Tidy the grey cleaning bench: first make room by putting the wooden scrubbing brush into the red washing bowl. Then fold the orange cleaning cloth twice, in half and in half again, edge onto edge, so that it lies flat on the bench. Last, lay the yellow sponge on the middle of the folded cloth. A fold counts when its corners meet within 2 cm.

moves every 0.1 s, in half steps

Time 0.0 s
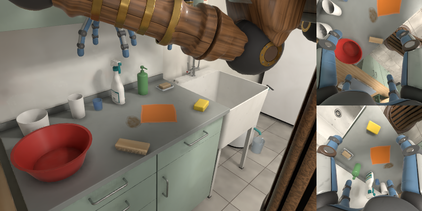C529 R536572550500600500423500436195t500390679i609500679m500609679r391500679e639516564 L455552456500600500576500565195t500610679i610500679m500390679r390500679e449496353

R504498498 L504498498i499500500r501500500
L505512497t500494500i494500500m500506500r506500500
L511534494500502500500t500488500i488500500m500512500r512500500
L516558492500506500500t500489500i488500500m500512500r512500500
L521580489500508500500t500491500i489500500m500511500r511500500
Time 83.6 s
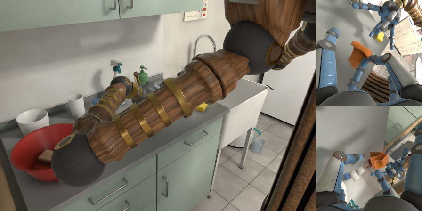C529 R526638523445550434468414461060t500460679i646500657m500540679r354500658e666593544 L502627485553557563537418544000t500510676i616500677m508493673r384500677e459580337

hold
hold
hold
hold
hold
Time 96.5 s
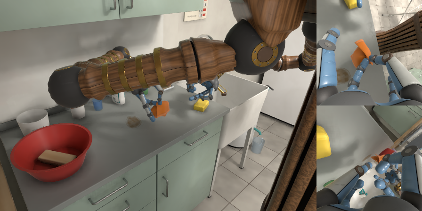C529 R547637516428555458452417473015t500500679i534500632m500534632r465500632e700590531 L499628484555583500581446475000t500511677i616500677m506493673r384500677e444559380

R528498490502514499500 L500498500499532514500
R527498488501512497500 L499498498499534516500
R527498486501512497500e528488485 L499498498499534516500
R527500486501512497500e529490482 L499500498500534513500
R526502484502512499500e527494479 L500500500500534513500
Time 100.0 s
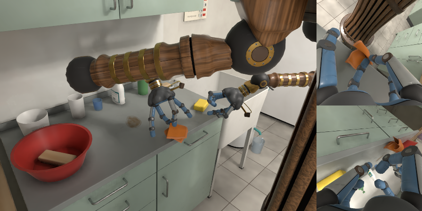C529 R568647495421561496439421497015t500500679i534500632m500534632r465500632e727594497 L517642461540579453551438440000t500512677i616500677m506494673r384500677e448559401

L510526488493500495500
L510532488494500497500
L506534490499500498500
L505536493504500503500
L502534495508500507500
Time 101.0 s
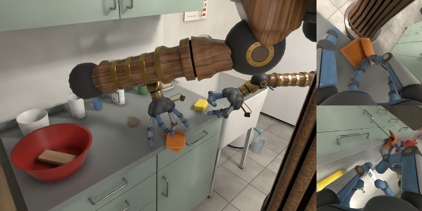C529 R568647495421561496439421497015t500500679i534500632m500534632r465500632e727594497 L514657464531587462556451433000t500512677i616500677m506494673r384500677e449564401

L477500526515500512500
L480502522515500510500
L483502518512500510500
L489500510
L498500501504500503500
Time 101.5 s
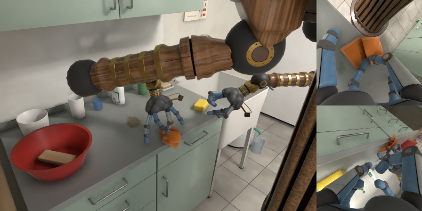C529 R568647495421561496439421497015t500500679i534500632m500534632r465500632e727594497 L509658469525592471560462429000t500512677i616500677m506494673r384500677e448561400

hold
hold
hold
L496500505509500509500e496484500
L491502509521500518500
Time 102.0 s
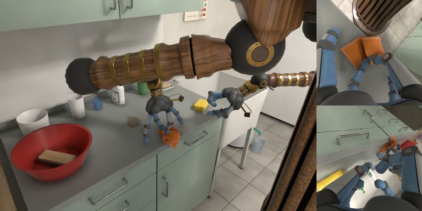C529 R568647495421561496439421497015t500500679i534500632m500534632r465500632e727594497 L508658471520595476561469427000t500512677i616500677m506494673r384500677e448560400

L489500510525500521500
L489500510525500521500
L489504510524500519500
L491506509520500517500
L495508507515500512500
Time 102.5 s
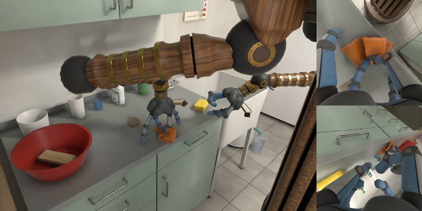C529 R568647495421561496439421497015t500500679i534500632m500534632r465500632e727594497 L505659474502600497564496424000t500511677i616500677m506493673r384500677e446557396

L496510505511500508500
L498508501
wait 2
Lm494521485
L499504498t500492493i507500497m494509492r493500497
Lt500515500i517500491m494483502r483500491
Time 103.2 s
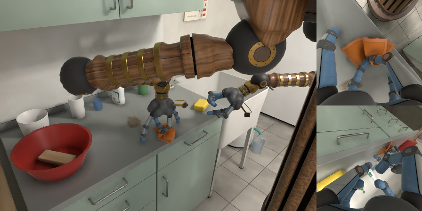C529 R568647495421561496439421497015t500500679i534500632m500534632r465500632e727594497 L504660475500600500564500424000t500512676i619500676m505493672r381500676e446558395

Lt500526502i523500486m494463506r479500487
Lt500533503m496463507r484500489
Lt500527502i513500490m499464505r485500488
Lt500519500i509500492m500485501r489500492
Lt500512500m500495500
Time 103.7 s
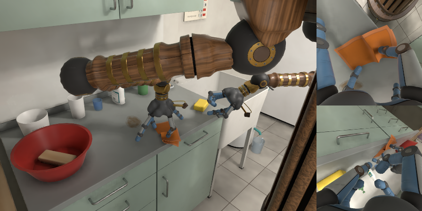C529 R568647495421561496439421497015t500500679i534500632m500534632r465500632e727594497 L504660475500600500564500424081t500551678i643500660m500450679r355500658e446558395

Lt500505500m500501500
Lt500491499i499500501m500510498r502500502
Lt500481496i495500504m500520494r506500505
Lt500474492i492500506m500530488r507500506
Lt500502502i502500498m500493502r498500498
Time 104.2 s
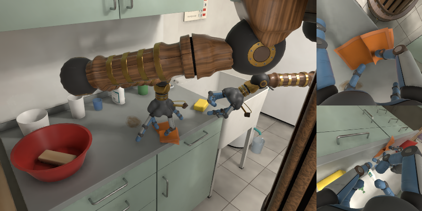C529 R568647495421561496439421497015t500500679i534500632m500534632r465500632e727594497 L504661475500600500564500424039t500533673i640500662m500474671r359500662e446558395

hold
Lt500514505i505500497
Li503500498
hold
hold
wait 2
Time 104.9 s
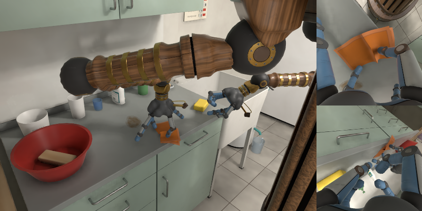C529 R568647495421561496439421497015t500500679i534500632m500534632r465500632e727594497 L504660475500600500564500424074t500547679i646500657m500453678r354500658e446558395

L501488497500516500500
L504480498500532500500t500501500
L504482498500536500500
L504488498500536500500
L501494497500536500500e498474513
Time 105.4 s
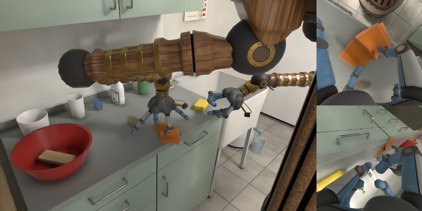C529 R568647495421561496439421497015t500500679i534500632m500534632r465500632e727594497 L505657475500600500539500408075t500548679i646500657m500453678r354500658e445553397

L501498497500536500500t500499500
L499500498500536500500
L501504497500532500500
L501510497500520500500
L501514497
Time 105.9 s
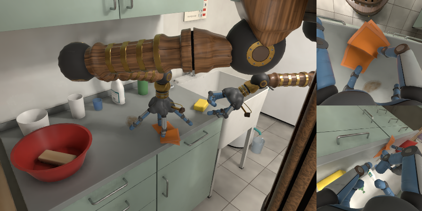C529 R568647495421561496439421497015t500500679i534500632m500534632r465500632e727594497 L505659475500600500513500401074t500547679i646500657m500453678r354500658e445549399

L502514499502502499500
L502514499
L499510498
hold
hold
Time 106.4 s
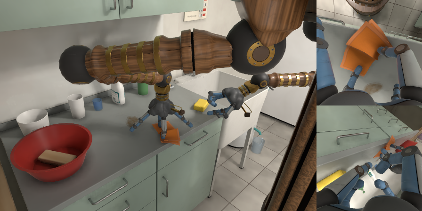C529 R568647495421561496439421497015t500500679i534500632m500534632r465500632e727594497 L505661475500600501512501401074t500547679i646500657m500453678r354500658e445551399

L500502496498498501500t500503500m500497501
L500502496498492501500t500510500m500490501
L499502494500484500500t500518500m500482501
L499500494500480500500t500520500m499477501
L499500494500478500500t500516500m499479501
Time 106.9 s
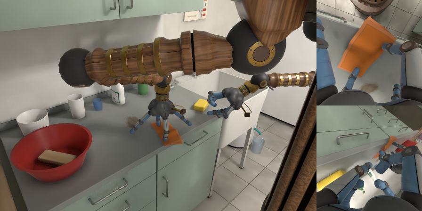C529 R568647495421561496439421497015t500500679i534500632m500534632r465500632e727594497 L505661475500600501524501403110t500566679i646500657m501437679r354500658e445553398

L499500494500478500500t500507500m499484500
L499500494498478501500m499492500
L499500494498478501500t500492500i497500503m499511499r503500502
L499502494500480500500t500484498i494500505m499527496r507500506
L499502494500480500500t500476495i493500506m499539491r508500506
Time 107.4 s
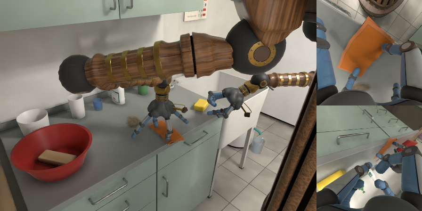C529 R568647495421561496439421497015t500500679i534500632m500534632r465500632e727594497 L504661474500600500543501410090t500557677i642500661m500447677r358500661e446556395

L501500493500478500500t500480495i492500506m500530492r508500506
L501498493500478500500t500504502i503500497m500489504r494500495
L499500494500480500500t500517504i507500494m500473507r492500494
L500500496500488500500t500518504m500472506r492500494
Lt500513502
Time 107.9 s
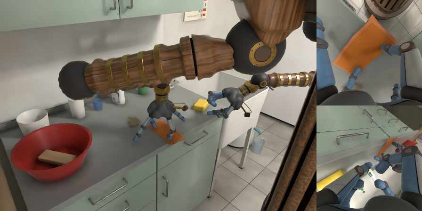C529 R568647495421561496439421497015t500500679i534500632m500534632r465500632e727594497 L504661472500600500557500418098t500560678i645500658m500442678r354500658e446559392

Lt500508501m500490501
L499502498500500500500t500508501m500491501
Lt500508501m500490501
L502504499500502500500m500491501
L504502498500508500500
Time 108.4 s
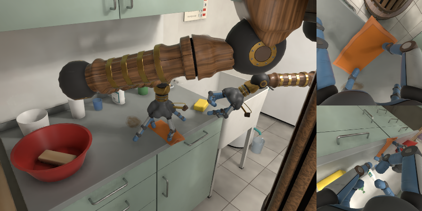C529 R568647495421561496439421497015t500500679i534500632m500534632r465500632e727594497 L504661473500600500557500418109t500565679i646500658m499437678r354500657e446559392

L504502500500514500500t500505501
L508502503500520500500t500502501
L508500503500526500500
L508500503500528500500t500501500m502494501
L508502503500528500500m502496501
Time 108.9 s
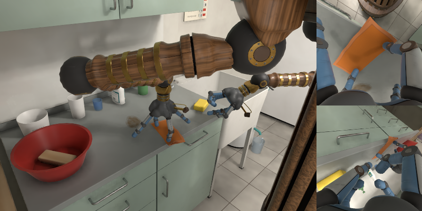C529 R568647495421561496439421497015t500500679i534500632m500534632r465500632e727594497 L506661474500600500538500407113t500566679i646500658m500433679r354500657e446557395

L508500503500528500500m502498501
L508500503500528500500t500500501
L508502503500528500500m501500500
L507500501499526498500
L505502502499520498500t500500499m501501500
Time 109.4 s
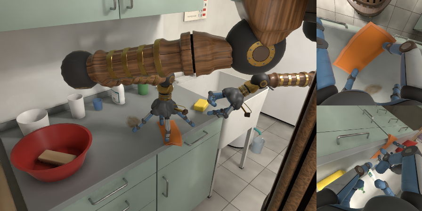C529 R568647495421561496439421497015t500500679i534500632m500534632r465500632e727594497 L508661475500600500514500401112t500565680i646500658m500433679r354500657e446555399

L504502500500514500500
Lt500499499m501501501
L502500499m501502501
Lt500499500
Lm501502500
R499498498 L501500497
R491496500501492497500 L501486497m500502499
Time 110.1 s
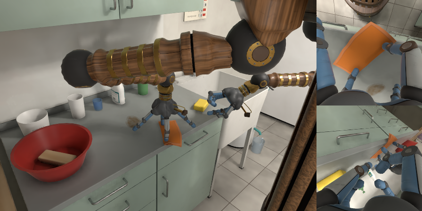C529 R568647495421561496439421497015t500500679i534500632m500534632r465500632e727594497 L508660475500600501509501400109t500564679i646500658m500435680r354500657e446554399

R480494501503480492500 L501470497m500502499
R471494502503474492500 L501462493500502500500
R470492502501472493500 L502464483503504501500
R471490502503472492500 L505468459510510502500e486472456
R472490499503474492500 L509474436518518500500m500499500
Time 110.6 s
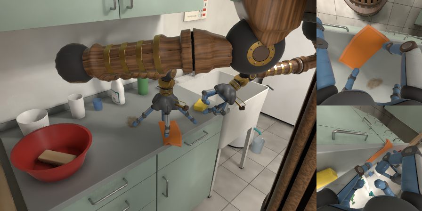C529 R561646496429567480435426481015t500500679i534500632m500534632r465500632e713582527 L509652471499600504505504400107t500564679i646500658m500437679r354500657e444548394

R474490498503476492500 L512480437518518500500
R475490500502478495500 L510488450513512500500
R485496501501486497500 L504494473506506499500
hold
hold
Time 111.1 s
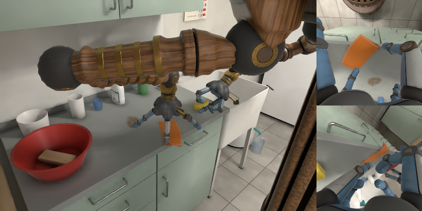C529 R556644496436571470436429470015t500500679i534500632m500534632r465500632e699571543 L510649461501599514495514401108t500564679i646500658m501436679r354500657e442546380

L504498500
hold
L501500497
R490502498502496499500 L505504493504504500500t500495500m499505500
R473506501503490496500 L516512483515512499500t500490500m499510500
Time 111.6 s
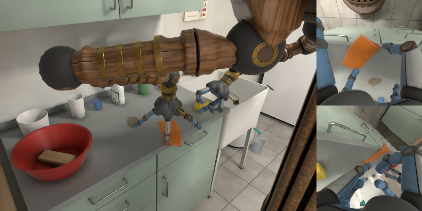C529 R555645496437571469436430469015t500500679i534500632m500534632r465500632e698571544 L511649461501599515494515401106t500563679i646500658m500437679r354500657e442547379

R452510503503482494500e416490547 L522518477524520499500t500488500m500512500
R431514502505474493500e391502546 L526520473529522498500t500488500m500512500
R419518505507470492500 L526520473530520498500t500488500m500512500
R415520506509470491500 L525522475529520496500t500488500m500512500
R417518505509470491500 L520524478530518498500t500497499i499500500m500504499
